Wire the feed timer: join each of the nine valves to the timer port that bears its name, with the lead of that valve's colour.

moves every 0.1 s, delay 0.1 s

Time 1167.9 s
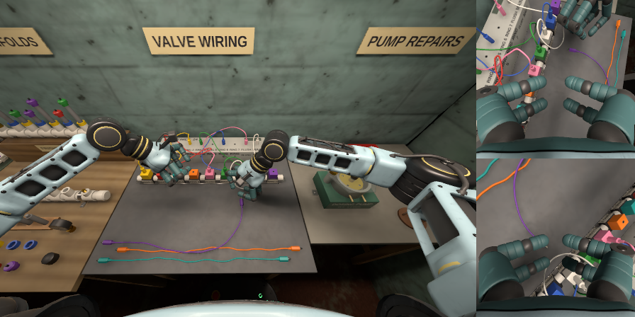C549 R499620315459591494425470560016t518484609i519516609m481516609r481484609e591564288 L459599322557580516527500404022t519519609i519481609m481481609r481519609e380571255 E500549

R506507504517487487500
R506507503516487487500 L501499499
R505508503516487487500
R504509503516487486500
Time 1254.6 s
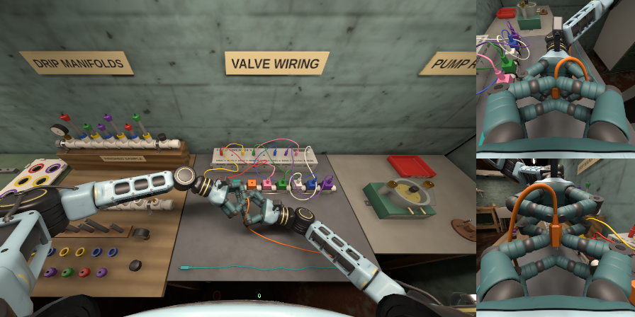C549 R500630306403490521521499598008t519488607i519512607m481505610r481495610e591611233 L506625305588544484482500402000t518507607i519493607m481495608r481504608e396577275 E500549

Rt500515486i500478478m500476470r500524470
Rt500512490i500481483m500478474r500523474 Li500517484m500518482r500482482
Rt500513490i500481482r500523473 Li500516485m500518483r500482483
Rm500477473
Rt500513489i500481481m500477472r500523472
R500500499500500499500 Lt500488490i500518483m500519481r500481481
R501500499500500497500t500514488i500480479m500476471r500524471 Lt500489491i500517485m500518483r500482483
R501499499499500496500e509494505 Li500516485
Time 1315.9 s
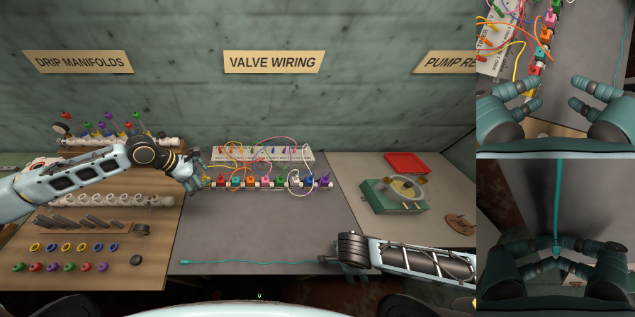C549 R595661268543590500500500600002t518492608i519510607m481506609r481494609e625565240 L471614323557581516526501403037t519527611i519474611m481473611r481526611e382564264 E500549

Rt501515486i500478478m500478475r500522475
Rt500514488i500480481m500480478r500520478
Rt500512490i500481483m500481480r500519480
Rt500513490i500481482
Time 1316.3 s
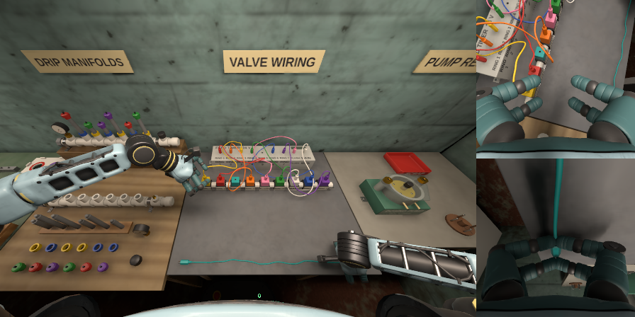C549 R595661268543590500500500600000t519493606i519508606m481505607r481495607e625565240 L471614323557581516526501403037t519527611i519474611m481473611r481526611e382564264 E500549

Rm500481479r500519479
Rt500513489i500480481m500480478
Rr500520478
Lt500501501i500499501r500501501
R501502499500499502500t500514488i500479479m500479477r500521477 L503500498500500498500
R501501499500499506500 L505501497501500496500
R500499499500499511500t500514487i500479478m500479475r500521475 L509502496502500493500
R499496499500499516500 L513502494503501490500
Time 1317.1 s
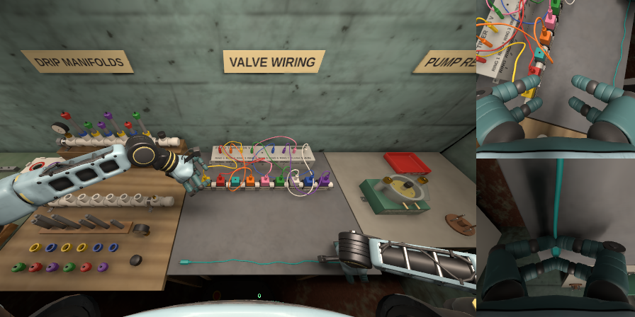C549 R595661267540592500499501600000t518493606i519507606m481504607r481496607e625562238 L471614322559579516526500403039t519528612i519473612m481473611r481527612e382564263 E500549

R498495500500498521500 L517503492503501487500
R496494502500498523500t500513488i500480480m500480478r500520478 L519504490504501484500
R494493503500497525500t500512490i500482483m500482482r500518482 L521505490504501482500
R492493505499497525500t500513488i500480480m500480478r500520478 L522505489504501481500
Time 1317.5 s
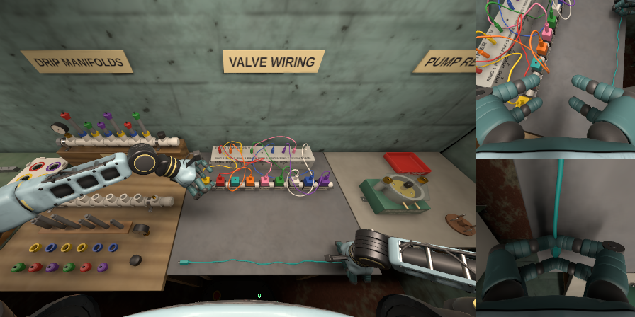C549 R593660268518598500497501600000t519493606i519507606m481504607r481496607e627553232 L477615320570569518525500403039t519528612i519473612m481473611r481527612e381567261 E500549

R489492508499497526500t500515486i500479477m500479475r500521475 L523505490504501481500
R485491511499498526500 L523505490505501481500
R480489514500498526500 L523506490505501481500
R475486517500498525500 L522506490505501481500
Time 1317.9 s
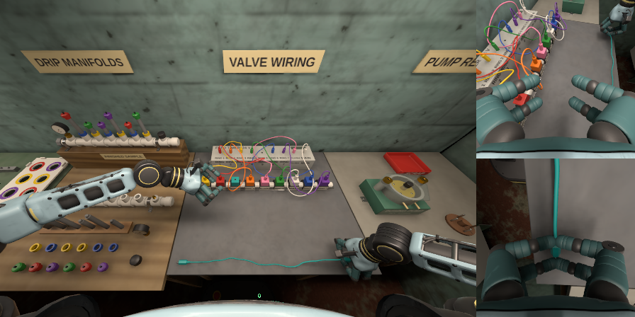C549 R589658270490599498494502600000t519493607i519507607m481504607r481496607e627548228 L485616317583552519523500403039t519528612i519473612m481473611r481527612e381573259 E500549

R467481522499498525500 L522506490504500481500
R459477527498498525500 L523506490504500481500
R452474531498498525500 L523506490505500481500
R448472533498498525500 L523506490505501481500
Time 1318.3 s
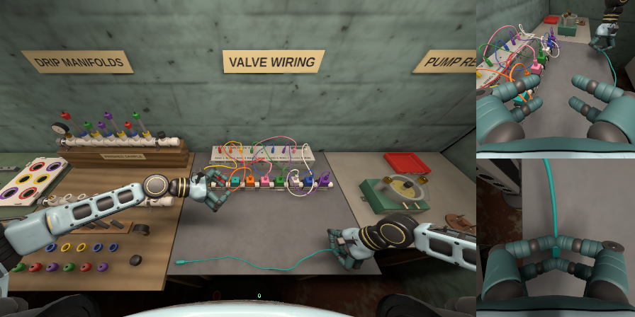C549 R578652277464593496491501600000t519493607i519507607m481504607r481496607e627551231 L493618314592533521522499402039t519528612i519473612m481473611r481527612e385583255 E500549

R446470534497497524500 L523506490505501481500
R445469534497497524500 L523505490504500482500
R445469535497497524500 L523505491504500484500
R444470535497498524500e492523534 L523504493504500486500
